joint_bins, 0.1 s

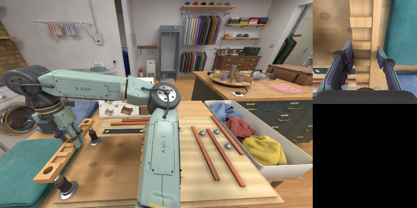R joints 31 115 -71 106 -61 100 97, 603 203 174, 0 0 -100, 27 96 0, 43. Torso joints 619. Base. Camera 241 -28 511, 81 -26 -52, -31 -95 0

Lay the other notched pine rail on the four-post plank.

128 128 127 129 127 127 128 72 128 128 128 128
